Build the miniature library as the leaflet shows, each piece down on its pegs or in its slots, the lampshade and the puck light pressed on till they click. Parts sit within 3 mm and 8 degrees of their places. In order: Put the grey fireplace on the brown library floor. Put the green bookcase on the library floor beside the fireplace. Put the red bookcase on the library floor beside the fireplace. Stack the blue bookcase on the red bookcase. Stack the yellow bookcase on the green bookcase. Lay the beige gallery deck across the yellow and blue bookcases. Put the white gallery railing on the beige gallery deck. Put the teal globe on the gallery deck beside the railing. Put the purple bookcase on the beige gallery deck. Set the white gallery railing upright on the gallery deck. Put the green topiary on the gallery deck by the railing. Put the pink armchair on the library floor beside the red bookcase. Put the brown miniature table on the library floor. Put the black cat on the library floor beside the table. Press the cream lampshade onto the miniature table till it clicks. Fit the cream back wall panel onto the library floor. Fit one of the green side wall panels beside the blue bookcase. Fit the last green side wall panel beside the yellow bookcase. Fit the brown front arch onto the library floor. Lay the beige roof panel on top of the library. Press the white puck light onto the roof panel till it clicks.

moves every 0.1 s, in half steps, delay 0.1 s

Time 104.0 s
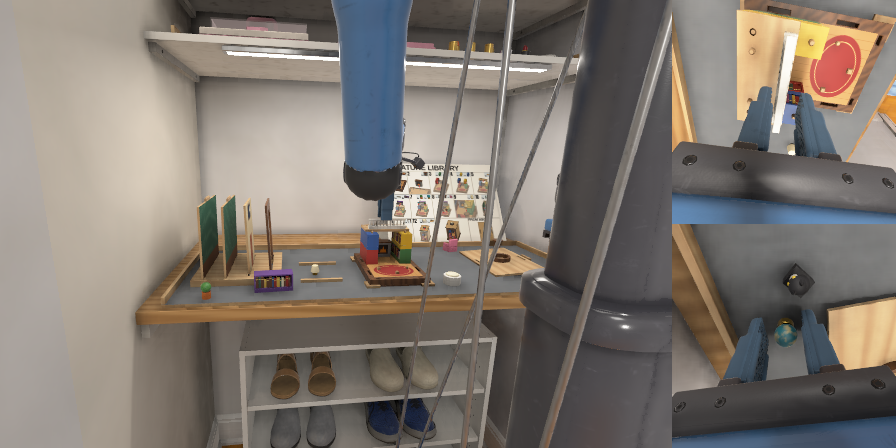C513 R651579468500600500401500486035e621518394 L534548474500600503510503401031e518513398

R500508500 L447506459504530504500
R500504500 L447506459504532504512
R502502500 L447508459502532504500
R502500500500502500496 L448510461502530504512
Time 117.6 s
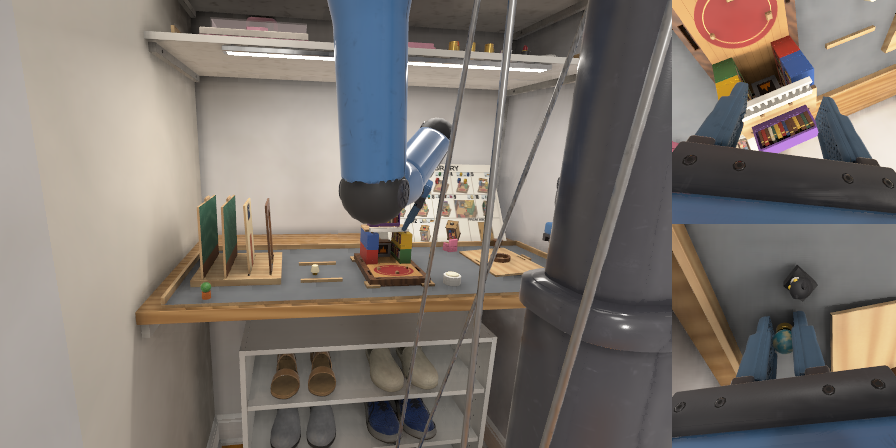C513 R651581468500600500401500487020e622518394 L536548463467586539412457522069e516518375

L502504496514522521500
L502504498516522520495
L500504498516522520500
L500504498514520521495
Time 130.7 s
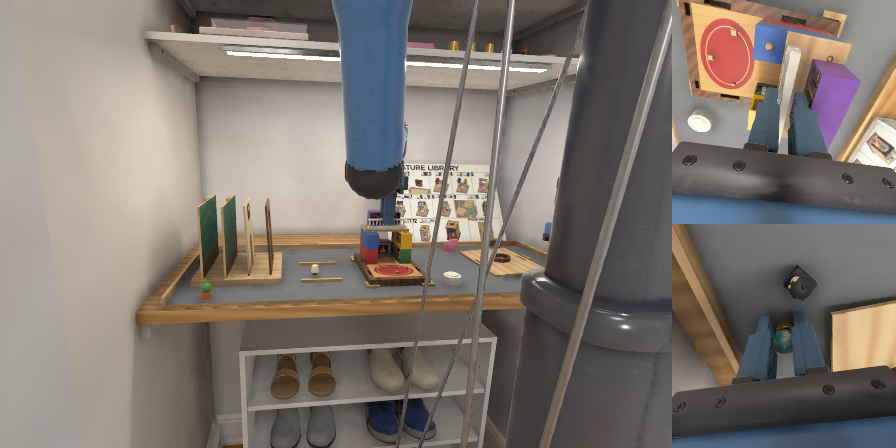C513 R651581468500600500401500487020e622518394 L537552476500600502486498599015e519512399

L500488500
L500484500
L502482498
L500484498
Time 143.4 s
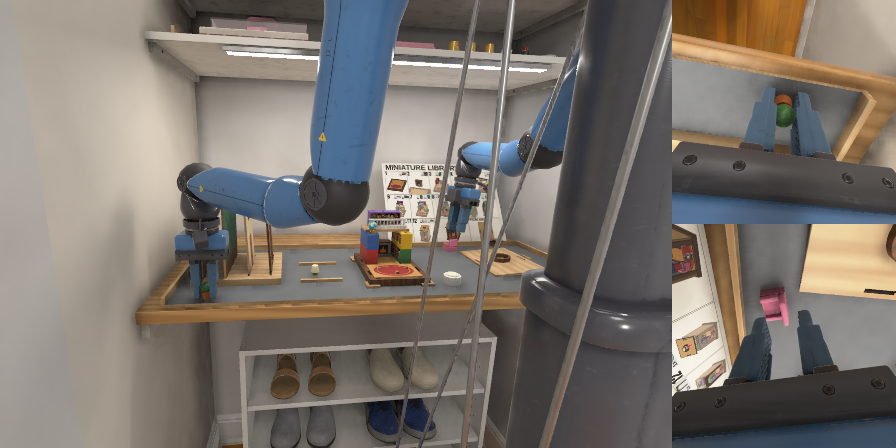C513 R596565514488599494540500408029e612500438 L436580419500600500401500486020e502518373

R500504498 L506472497
R500508498 L510458499
R500512500 L518450502
R500514500500500500496 L541454508
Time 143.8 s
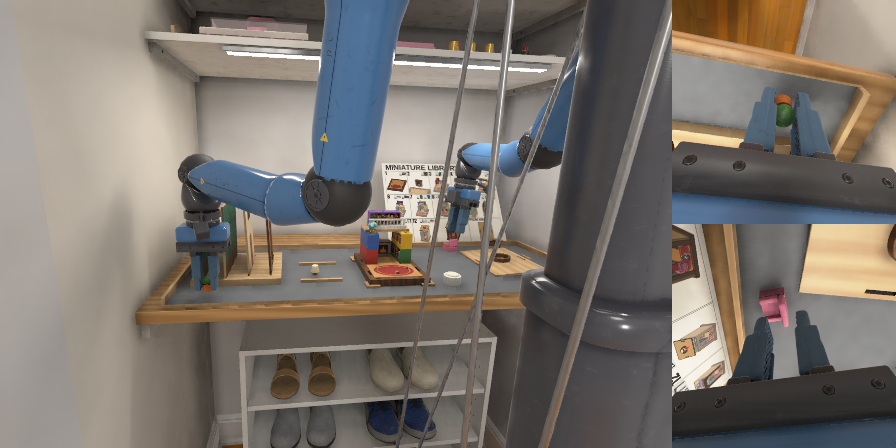C513 R596566514488599494540499408025e612500438 L437574419499600500401500486020e503518372

R500514500 L566466515502502500500
R498516500 L578476516504502502500
R498516498 L582482515504502502500
R498514496 L586484517504502500500
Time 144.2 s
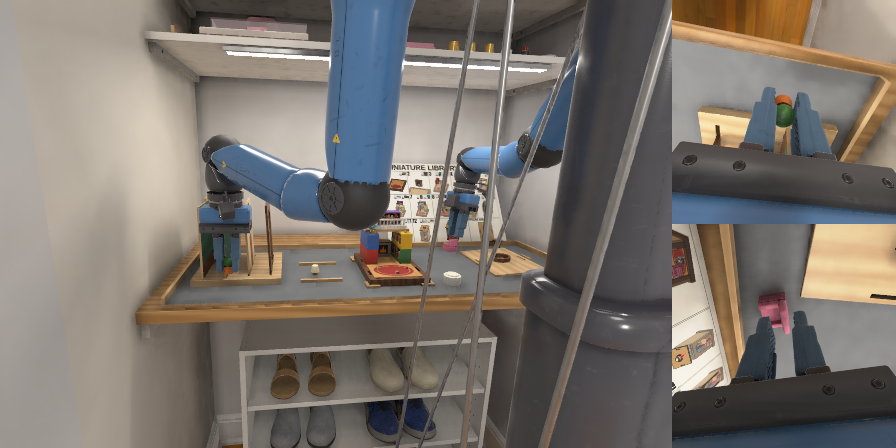C513 R595570514488599494540499408021e611499439 L452566422498600502401498487020e512519365

R498514496502502500500 L585486519506502499500
R498514498 L585486521
R498512498 L583486525504500500500
R498508500 L582486531504500498500
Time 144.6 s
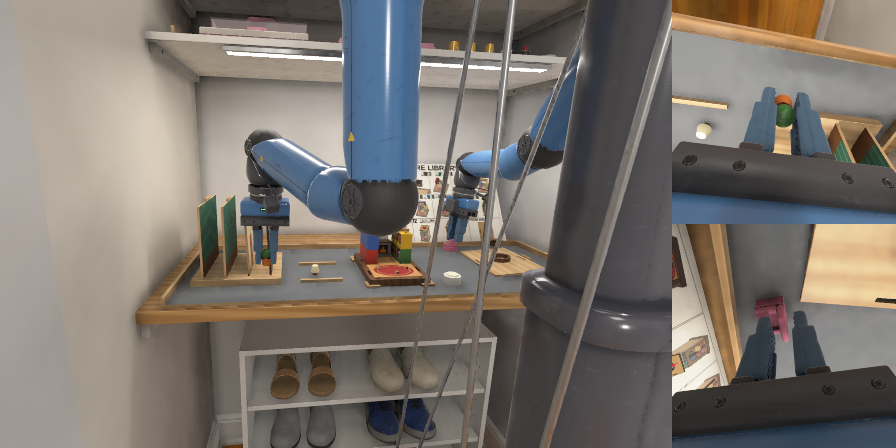C513 R595573513488599494539500408021e611500438 L469563425497600504401498488020e517518359

L580486535
R500502500 L579486540
R500500500500500502496 L579486542502500498500
L579484542
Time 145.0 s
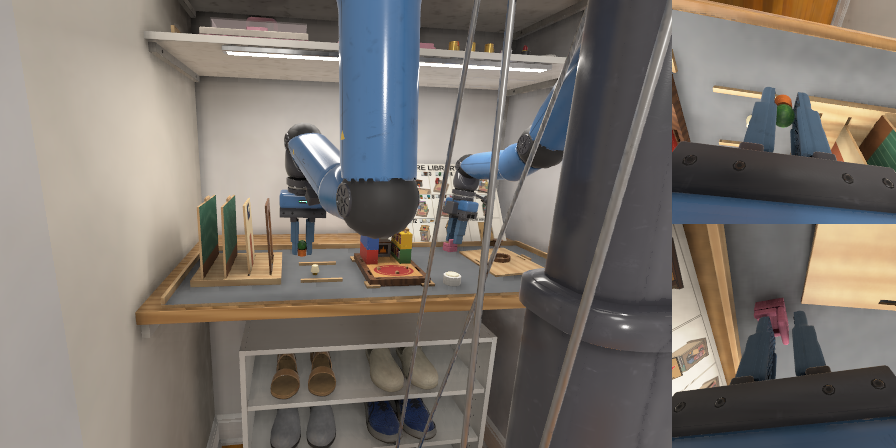C513 R595574513488599495539500408021e611500439 L487559433498600506401498488020e515518356

R500500500500500500500 L577482540504500498500
L577484540
R500498500500500500496 L577484538502500496500
L579484538
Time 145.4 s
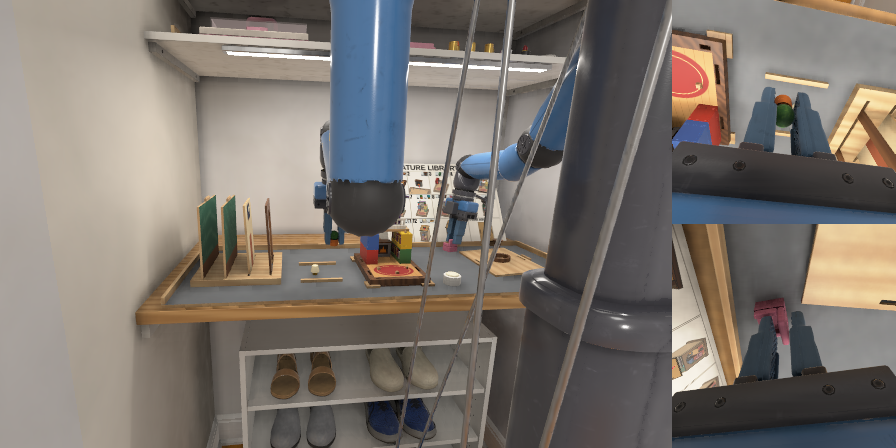C513 R595574513487599495539500408017e611500439 L504556442498600508401499488020e511518360

R500500500500500500497 L581484541
L581486543502500498500
R502500500500500500497 L579488544
L577492544498500498500
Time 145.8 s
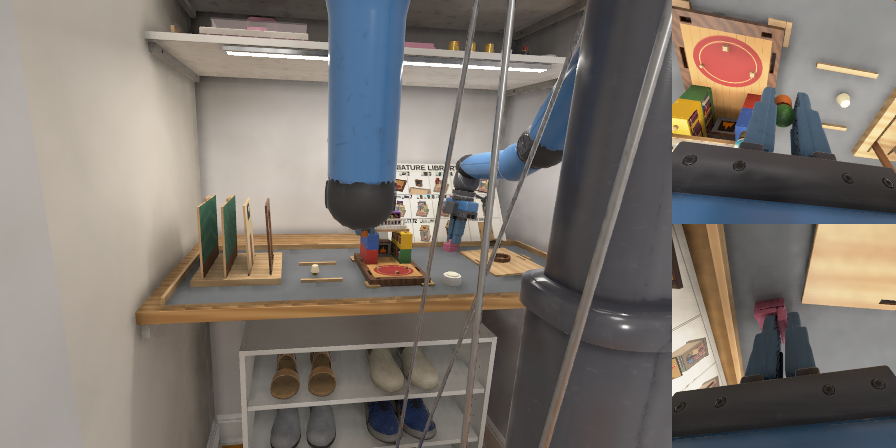C513 R595574513487599495539500408010e611500439 L522552450499600508401500487020e511518370

L575496546494500501500
L575496546494502501500
R500500500500500500497 L571496547494502501500
L557500544494500501500
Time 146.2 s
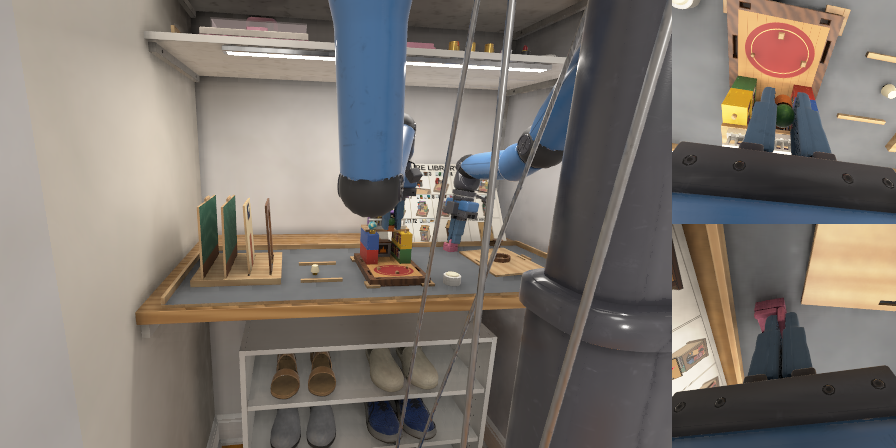C513 R595574513487599495539500408006e611500439 L539551460499600505401499488020e517517385

L539504540496500498500
R500498500500500500506 L521506530498500498500
L510504521
L503502512500500500500
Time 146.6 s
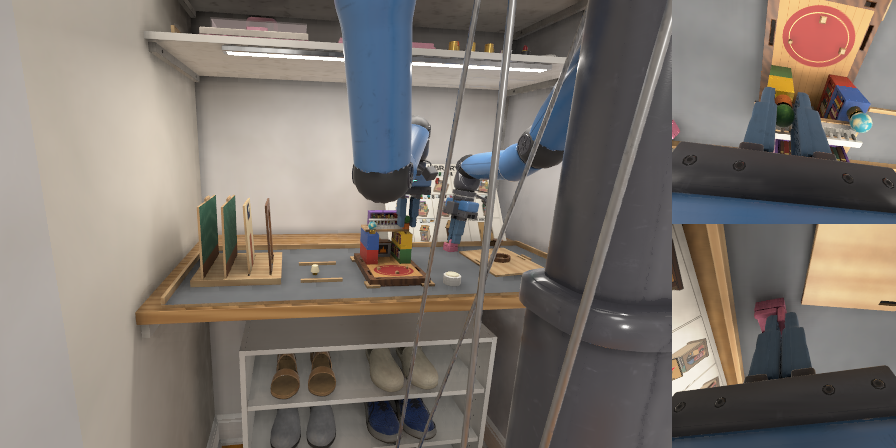C513 R595574513487599495539500408006e611500439 L548552469499600501401499488020e522513396

hold
hold
hold
hold
hold
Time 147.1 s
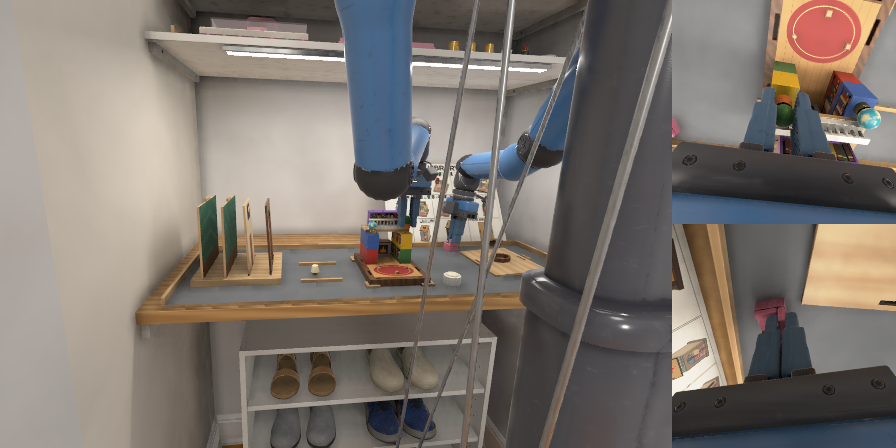C513 R595574513487599495539500408006e611500439 L549553471499600501401499488020e522512398

L500502500498498500500
L500504500
L500504500
L500504500
hold
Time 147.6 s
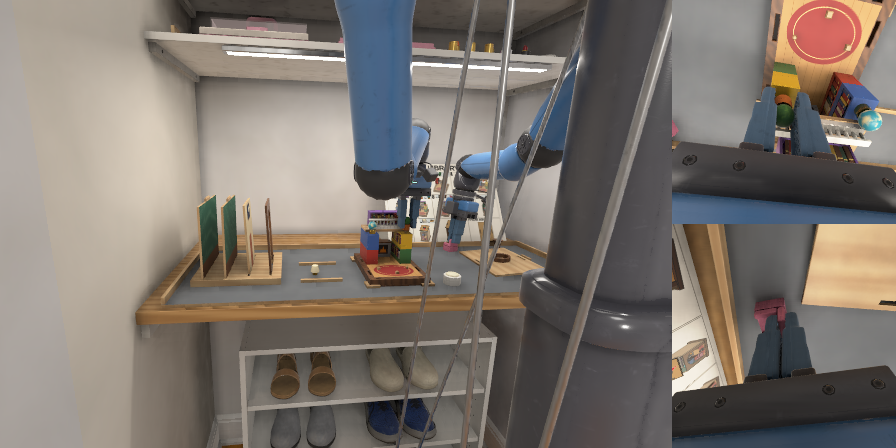C513 R595574513487599495539500408006e611500439 L549553471498600500401498487020e522512398

hold
L500498500498500500500
hold
hold
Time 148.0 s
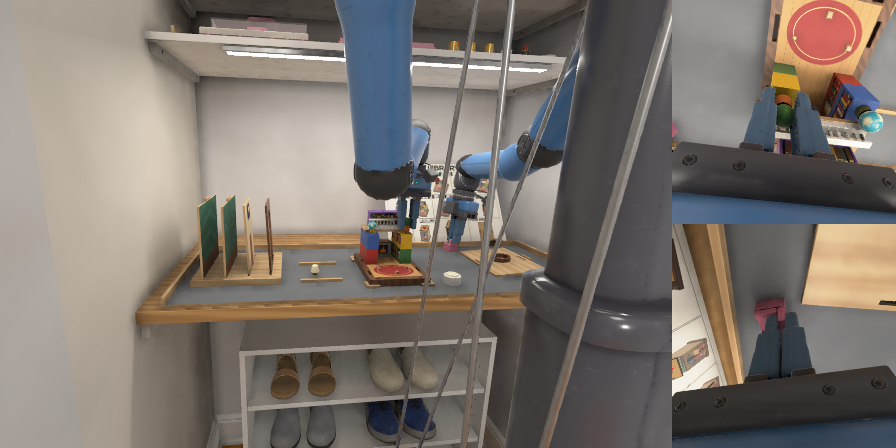C513 R595574513487599495539500408006e611500439 L549554471498600499401498487020e522512398

L500500498
L500502498
hold
L500502500
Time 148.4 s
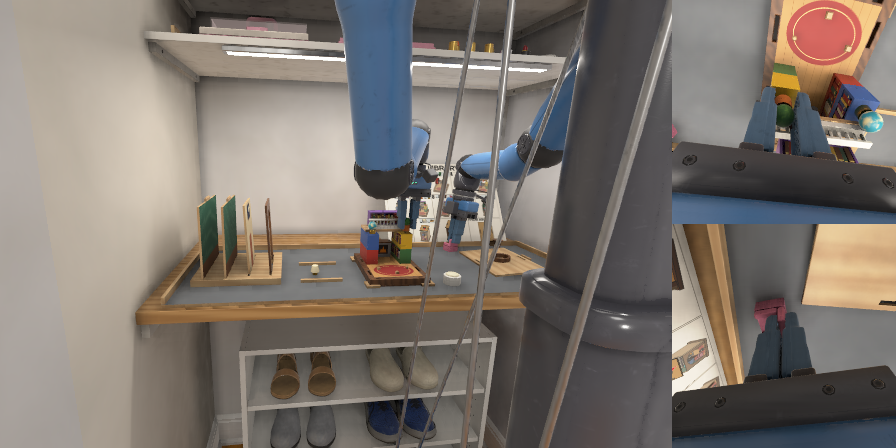C513 R595574513487599495539500408006e611500439 L549554471498600499401498487020e522512398

L500502500
L500502500
L500502500
L500504498
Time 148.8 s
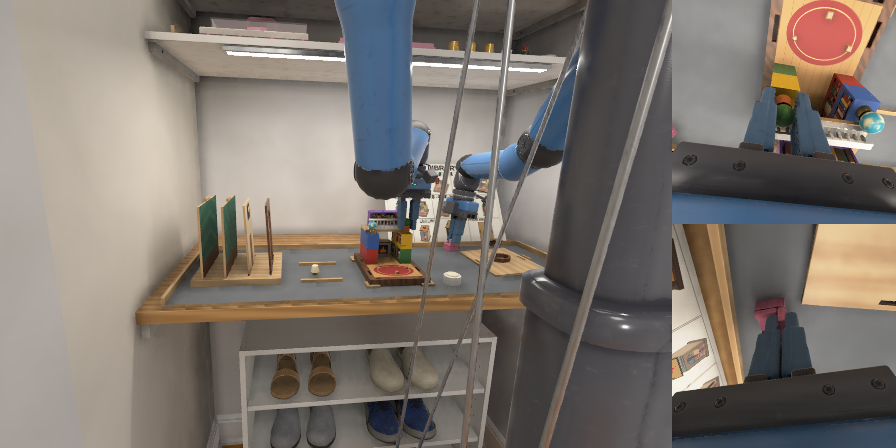C513 R595574513487599495539500408006e611500439 L549554471498600499401498487020e522512398

hold
hold
hold
L500500500
L500502500
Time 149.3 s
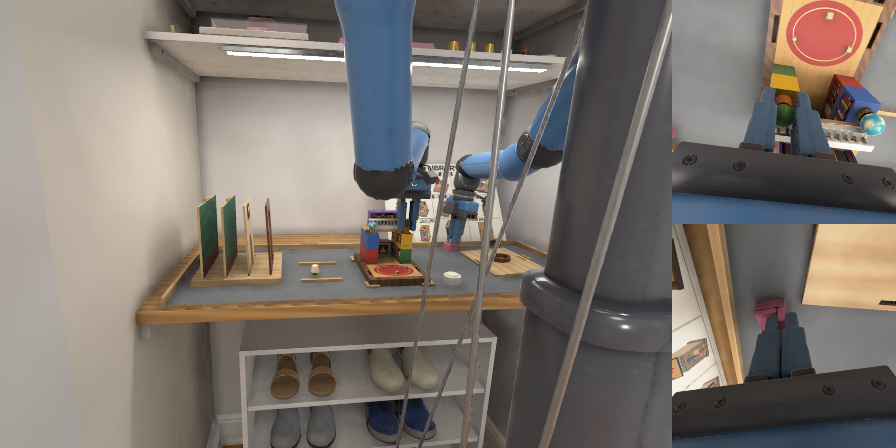C513 R595574513487599495539500408006e611500439 L549555471498600499401498487020e522512398

hold
L500502500
hold
L500502500
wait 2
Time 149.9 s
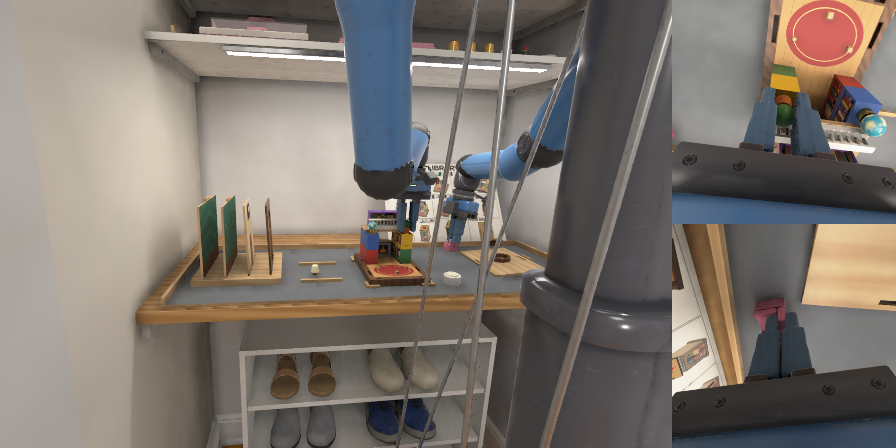C513 R595574513487599495539500408006e611500439 L549555471498600499401498487020e522512398

hold
L500502500500500500514
hold
hold
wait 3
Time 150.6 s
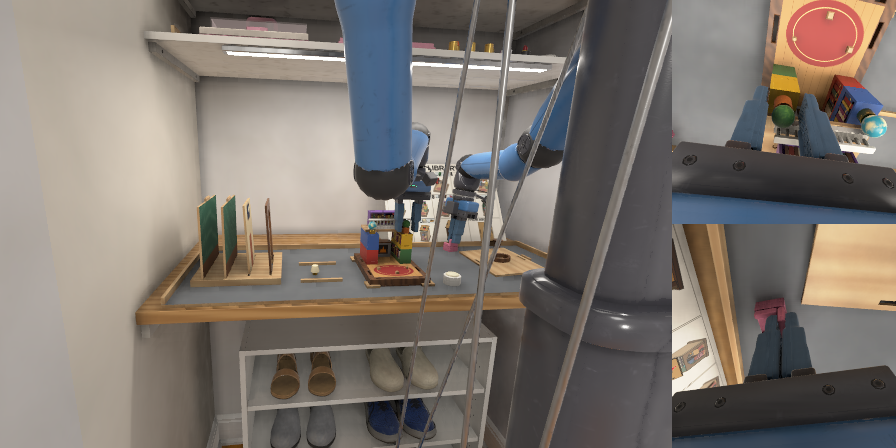C513 R595574513487599495539500408006e611500439 L549556471498600499401498487034e522512398

hold
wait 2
R500488498 L503496490502500500500
R500474496 L504492477
R499464488500504500500 L500490460504500502500
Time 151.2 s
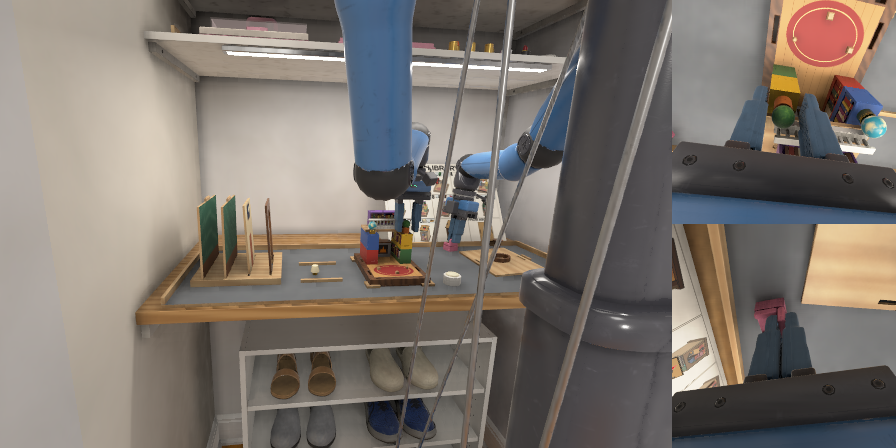C513 R595572513487599495539500408006e611500438 L549555469498600500401498487034e522513396

R496460480500508500500 L495488450506500501500
R491472469500518500500 L471490457506500501500
R484486462498528500500 L444496468506498501504
R482496460498530500500 L429504476508498499500
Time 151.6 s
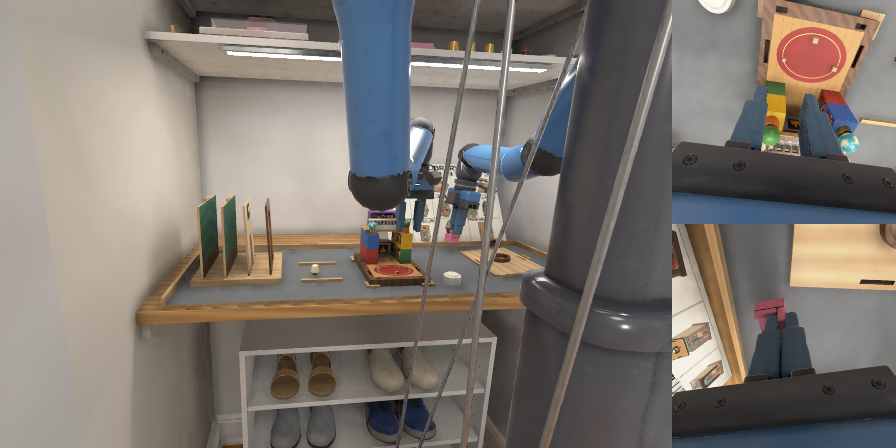C513 R594566509487599496532501405006e611504432 L546553461497600504401498487034e519516388

R484498460500532500500 L422508482508500499500
R484496460500532500500 L418506485506500501500
R483496458500532500500 L418506485506498501505
R483498456498532500500 L422512488506500501500
